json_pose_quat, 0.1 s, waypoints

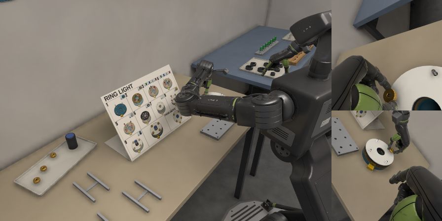R 328 -231 1040, 0 2 -100, 71 71 1, 72, tips 15 -12 123, 15 105 124, 7 44 75, -10 40 67, -21 39 59. L 573 0 906, 0 0 -100, -75 66 -1, 10, tips 14 -29 124, 16 -64 125, 7 -44 72, -10 -41 64, -22 -40 57. Base. Camera -370 855 1614, 71 -44 -55, -54 -84 -2
{"right": {"position": [0.328, -0.231, 1.040], "rotation": [0.004, -0.383, -0.924, -0.007], "gripper": 0.072, "thumb": [0.015, -0.012, 0.123], "index": [0.015, 0.105, 0.124], "middle": [0.007, 0.044, 0.075], "ring": [-0.010, 0.040, 0.067], "little": [-0.021, 0.039, 0.059]}, "left": {"position": [0.573, 0.000, 0.906], "rotation": [0.001, -0.413, 0.911, -0.002], "gripper": 0.010, "thumb": [0.014, -0.029, 0.124], "index": [0.016, -0.064, 0.125], "middle": [0.007, -0.044, 0.072], "ring": [-0.010, -0.041, 0.064], "little": [-0.022, -0.040, 0.057]}, "base": [0.000, 0.000, 0.000]}

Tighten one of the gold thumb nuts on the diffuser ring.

{"right": {"position": [0.328, -0.230, 1.040], "rotation": [0.002, -0.387, -0.922, -0.005], "thumb": [0.016, -0.012, 0.123], "index": [0.015, 0.106, 0.124]}, "left": {"position": [0.573, 0.001, 0.906], "rotation": [0.000, -0.413, 0.911, -0.004], "gripper": 0.000, "thumb": [0.011, -0.040, 0.122], "index": [0.021, -0.054, 0.123], "middle": [0.007, -0.044, 0.071], "ring": [-0.010, -0.041, 0.063]}}
